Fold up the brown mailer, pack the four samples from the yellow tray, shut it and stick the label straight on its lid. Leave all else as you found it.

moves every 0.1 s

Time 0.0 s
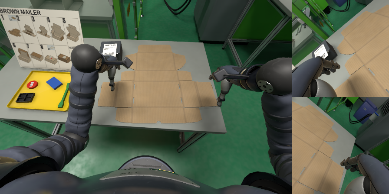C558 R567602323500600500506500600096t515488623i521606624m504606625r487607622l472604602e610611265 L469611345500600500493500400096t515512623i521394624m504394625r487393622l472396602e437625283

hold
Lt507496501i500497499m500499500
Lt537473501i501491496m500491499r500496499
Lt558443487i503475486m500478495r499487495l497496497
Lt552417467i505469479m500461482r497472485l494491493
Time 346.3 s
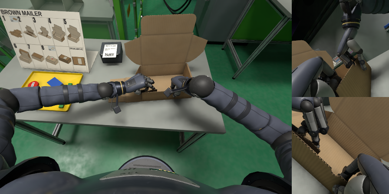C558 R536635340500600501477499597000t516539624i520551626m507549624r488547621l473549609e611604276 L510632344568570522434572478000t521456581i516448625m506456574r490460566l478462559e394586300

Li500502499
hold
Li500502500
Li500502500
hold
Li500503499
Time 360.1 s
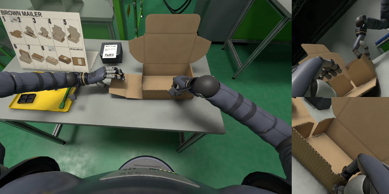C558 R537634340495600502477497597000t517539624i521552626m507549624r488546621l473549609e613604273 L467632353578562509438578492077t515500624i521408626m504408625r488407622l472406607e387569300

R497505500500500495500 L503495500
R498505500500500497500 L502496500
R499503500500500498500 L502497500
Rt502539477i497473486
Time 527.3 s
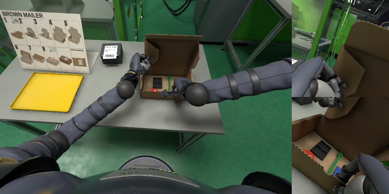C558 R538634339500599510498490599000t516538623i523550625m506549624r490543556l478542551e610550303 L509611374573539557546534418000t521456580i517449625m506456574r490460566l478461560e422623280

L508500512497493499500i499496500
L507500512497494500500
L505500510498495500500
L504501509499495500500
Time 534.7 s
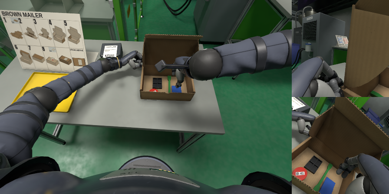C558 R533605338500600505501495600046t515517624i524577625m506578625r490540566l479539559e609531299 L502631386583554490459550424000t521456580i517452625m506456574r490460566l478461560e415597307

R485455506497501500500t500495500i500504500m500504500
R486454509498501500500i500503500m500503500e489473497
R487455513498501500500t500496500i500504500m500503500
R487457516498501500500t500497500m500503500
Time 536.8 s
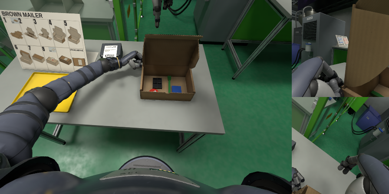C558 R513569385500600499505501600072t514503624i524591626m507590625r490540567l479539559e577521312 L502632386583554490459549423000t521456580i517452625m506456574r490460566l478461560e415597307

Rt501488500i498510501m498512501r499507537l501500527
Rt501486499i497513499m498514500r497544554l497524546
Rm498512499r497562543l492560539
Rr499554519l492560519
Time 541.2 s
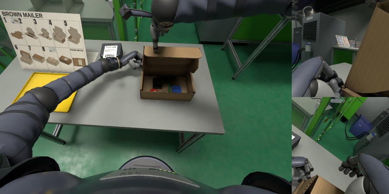C558 R512585367500599515506485599070t515504625i521589625m504590625r488590621l472591608e585521309 L502632386583554490459550424000t521456580i517452625m506456574r490460566l478461560e415597307

R498520481508500499500
R499520483509500499500
R499521485509500499500e494508505
R499522487508500500500t500501500
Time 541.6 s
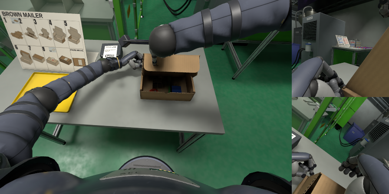C558 R511593360501596528505472596072t515503625i521589625m504590625r488590621l472591608e584523311 L502632386583554490459550424000t521456580i517452625m506456574r490460566l478461560e415597307

R499522489508500500500
R499522490508500499500
R500520492507500499500t501503499e489511507
R500518494505501500500 Li500501500
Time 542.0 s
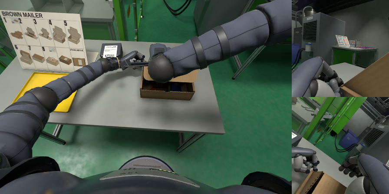C558 R511601355501592538505462592072t515502624i521589625m504590625r488590621l472591608e580529314 L502632386583554490459550423000t521456580i517451625m506456574r490460566l478461560e415597307

R500511498503501500500t501503500
R500505500
hold
Rt501503500
R500502502t501504500
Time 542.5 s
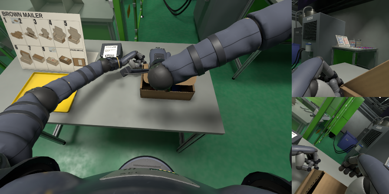C558 R511604354501592540506460591071t515503624i521589625m504590625r488590621l472591608e579531315 L502632386583554490459550423000t521456580i517451625m506456574r490460566l478461560e415597307

R501506502502500499500 Li500502499
R501510501503500499500t502504501
R501512501504500499500
R500513501504501500500e497517505 Li500501500
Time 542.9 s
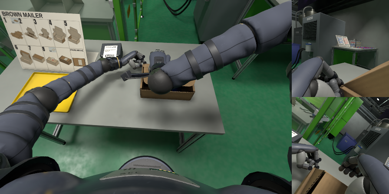C558 R511607354502590543505457590071t515504624i521589625m504590625r488590621l472591608e578533316 L502632386583554490459550423000t521456580i517452624m506456574r490460566l478461560e415597308

R500513501504501500500e499520504 Li500499500
R500512501503500499500e500519503
R500511501503500499500 Li500501500
R500509502 Li500501500
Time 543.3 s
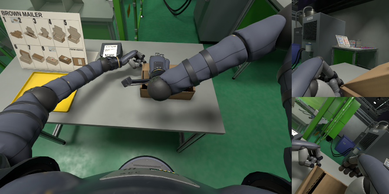C558 R511610354502588547505453588071t515503624i521589625m504590625r488590621l472591608e578540317 L502631386583554490459550423000t521456580i517452625m506456574r490460566l478461560e415596308

R501507502502501500500t501505501
hold
hold
Li501503499
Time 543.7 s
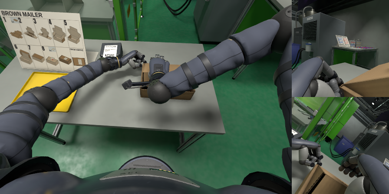C558 R511612353502588548506452588071t515504625i521589625m504590625r488590621l472591608e578541318 L502631386583554490459550423000t521456580i517451625m506456574r490460566l478461560e415596308

hold
R500503503500500499500
R500506503499500499500t500505500 Li500503499
R500507503498500500500
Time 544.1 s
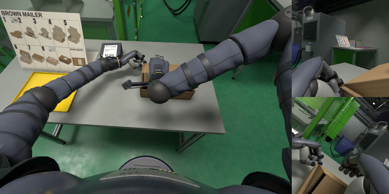C558 R511613353502588547505453588071t515504625i521589625m504590625r488590621l472591608e577542318 L502631386583554490459550423000t521456580i517451625m506456574r490460566l478461560e415596308

R501507503498501500500 Li500503499
R501506503498501500500t501505500
R500506503498500500500 Li501504498
R501506503498500500500
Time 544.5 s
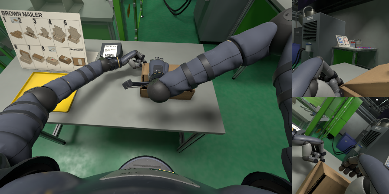C558 R511615353501590543506457590070t515504624i521589625m504590625r488590621l472591608e578543318 L502631386583554490459550423000t521456580i517451625m506456574r490460566l478461560e415596308

R501506502498500499500
R501506502498500499500 Li501505498
R500507503498501500500
R500507503497501500500e498501501
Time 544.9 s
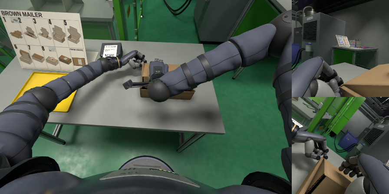C558 R511618353502592540506460592070t515505624i521589625m504590625r488590621l472591608e578544318 L502631386583554490459550423000t521456580i517451624m506456574r490460566l478461560e415596307

R500506503497500500500
R501505502498500500500t501504500
R501504499 Li500506498
R500501498499501499500
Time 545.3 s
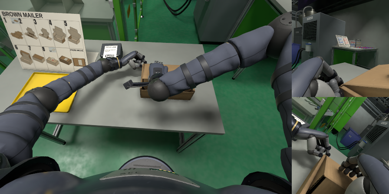C558 R511621353501593536506464593070t515505624i521589625m504590625r488590621l472591608e578545318 L502632386583554490459549423000t521456580i517451624m506456574r490460566l478461560e415597307

R500500497
R500499497500500500500t501503500 Li501507498
R500499496500500500500
R500500497498500500500 Li501505498
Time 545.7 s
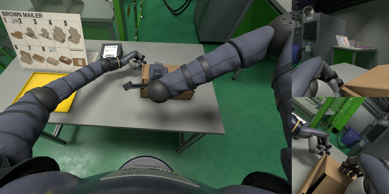C558 R511621350502594535506465593069t515505624i521589625m504590625r488590621l472591608e578545318 L502632386583554490459550423000t521456580i518455624m506456574r490460566l478461560e415597307

R499501499494500500500 Li500504499
R499501500491500500500t501501500 Li500503499
R500502499488500500500t501501501e505493498
R500504498487500501500t500498501m500498501 Li500501500
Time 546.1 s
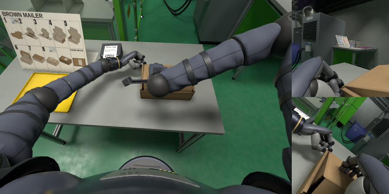C558 R510621350501597523506476597068t516507624i521590625m504591625r488590621l472591608e580543317 L502632386583554490459549423000t521456580i518455623m506456574r490460566l478461560e415597307

R500504499488500501500t499498500
R501503500490500501500t499498500i501499501m500497501
R501501500m500497500
Rt500499500m500497500
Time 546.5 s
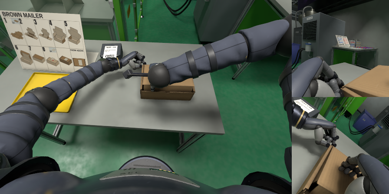C558 R510622349500599511506489599070t515505625i521589626m504591626r488590621l472591608e583543316 L502632386583554490459549423000t521456580i518456623m506456574r490460566l478461560e415597307

Rm500497500
Rm500496500
R500502500498500500500 Li500499500
R500503500495500500500
R500504500493500500500
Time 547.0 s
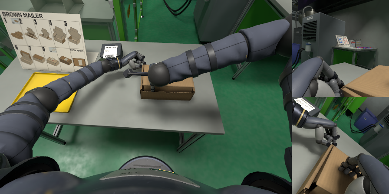C558 R510623349500600508506493600070t515504625i522589626m504589625r488590621l472591608e583543316 L502632386583554490459549423000t521457580i518456623m506456574r490460566l478461560e415597307

R500504501493500500500
R500503501494500501500i499500499
R500502500494500501500m501498500e500497499
R500502500495500500500
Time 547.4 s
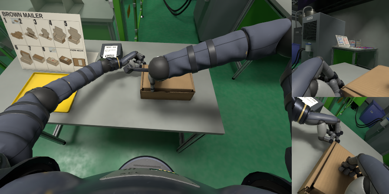C558 R510623349499600498506502600069t515504625i521588625m504589625r488590621l472591608e583542316 L502632386583554490459550423000t521457581i518456623m506456574r490460566l478461560e415597307

R500502500496500500500i500501500
R500503500497500501500
R501503500497500500500m500499500
R501503500497500500500
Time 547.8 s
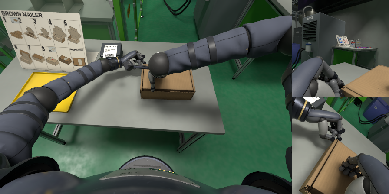C558 R510624349499600493506507600069t515504625i521590625m505588625r488590621l472591608e583542316 L502631386583554490459550423000t521457581i518456623m506456574r490460566l478461560e415597307

R500503500m499500500
R500504500
R500503499m499501501
R500503499
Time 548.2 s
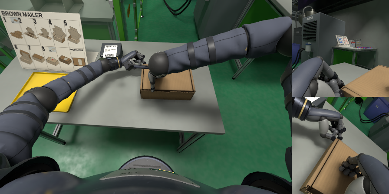C558 R510625349499600492506508600069t515504625i521590625m504588625r488590621l472591608e583542316 L502631386583554490459550424000t521457581i518456623m506456574r490460566l478461560e415597308

R501504499m500502501 Li499498501
R501505499 Li499497501
hold
Ri501499501m500503501
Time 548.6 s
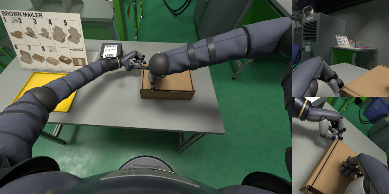C558 R510625349499600493506507600069t515504625i521590625m504588625r488590621l472591608e583542316 L502631386583554490459550424000t521457580i518455624m506456574r490460566l478461560e415597308

hold
hold
R501503500i501498500
R500500500
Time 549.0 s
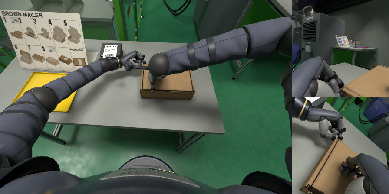C558 R510624349499600493506507600070t515504625i521590626m504589625r488590621l472591608e583542316 L502631386583554490459550424000t521457580i518455624m506456574r490460566l478461560e415597308

R500498500m499503501
R500495500m500503500
R500493501i499501500
R500492501m500499499
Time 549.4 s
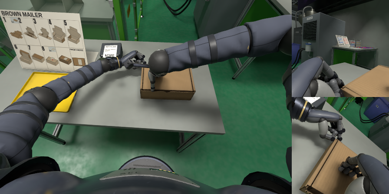C558 R510622348499600492506508599071t515504625i521589626m504591626r488590621l472591608e584541316 L502631386583554490459549423000t521457580i518455624m506456574r490460566l478461560e415597307

R500490501
R500489500m500498500
R500488500
R500489500
